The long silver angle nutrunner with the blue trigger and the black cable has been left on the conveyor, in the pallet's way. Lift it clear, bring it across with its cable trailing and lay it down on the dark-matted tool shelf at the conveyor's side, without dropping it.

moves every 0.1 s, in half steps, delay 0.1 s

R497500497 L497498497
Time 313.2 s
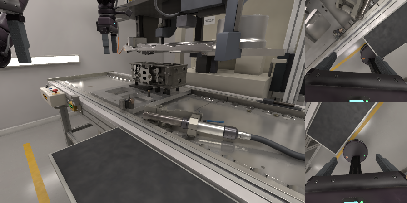C519 R436506314501600499498499400110e397440249 L454506425500600500499500400110e378439423

hold
L498502500500502498500
R498498498 L501508504498504498500
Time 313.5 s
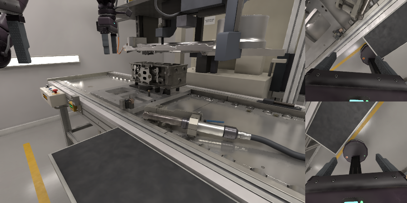C519 R436507314501600499498499400110e397440249 L455506425501600500498500400110e378440424

L503512507495506495500
L504518509493508494500e499524534
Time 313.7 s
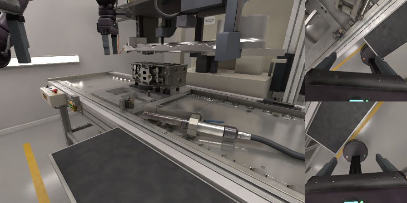C519 R436506314501600499498499400110e397440249 L455507426501600499497499400110e378440425

L506524510492510492500e499534543
L508530510492512490500e496540546
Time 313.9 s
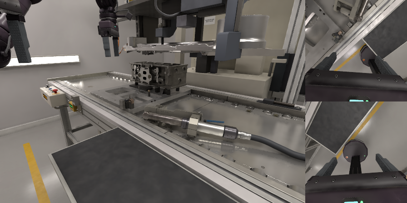C519 R436506314501600499498499400110e397440249 L456510427504600496493496400110e377442428

L510532508491514486500e491546549
L513534507489514483500e490554553
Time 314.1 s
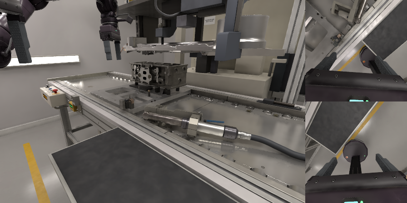C519 R436506314501600499498499400110e397440249 L458514428509599491486492401110e375450437

L517536506488514481500e490562555
L520538502488514479500e490570553
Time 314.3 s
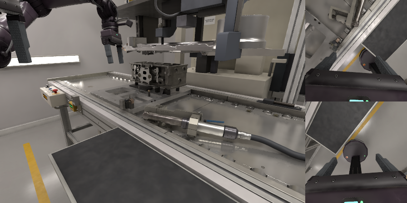C519 R436506314501600499498499400110e397440249 L460519429515598486480489403110e374457443

L523538499489512477500e489578551
L526538493487512475500e488584546
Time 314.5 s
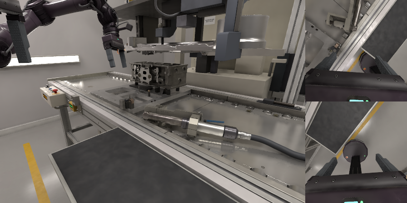C519 R436506314501600499498499400110e397440249 L462522429521596482476487404110e373461446

L526534491487510475500e489588541
L527530490488508473500e486590534
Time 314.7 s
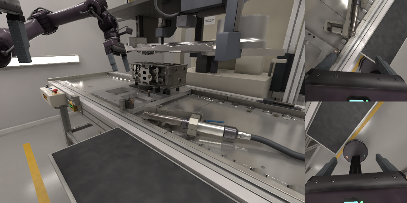C519 R436506314501600499498499400110e397440248 L466527429531592474469484406110e371475453

L529526488488506471500e488592526
L529520488490502473500e489592520
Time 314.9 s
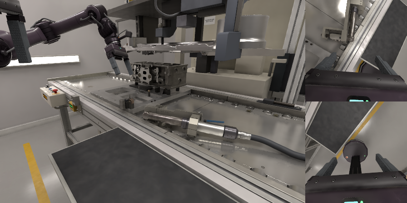C519 R436506314501600499498499400110e397440248 L469530428538588470466483407110e370480455

L527516488489500475500
L523514487489500475500
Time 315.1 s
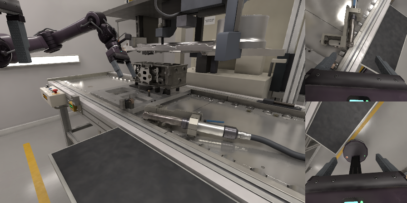C519 R436506314501600499498499400110e397440248 L472532427546582467464483408110e369491457

L523510487491498476500
L521506490492496480500
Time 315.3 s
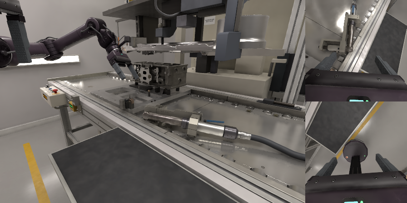C519 R436506314501600499498499400110e397440248 L475534425554576463462483409110e368501458

L516504491492496482500
L512502492493496484500
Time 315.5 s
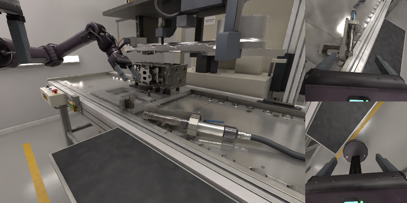C519 R436506314501600499498499400110e397440248 L478534425560571462462483409110e367508458

L509502496494496489500
L505500497498496491500
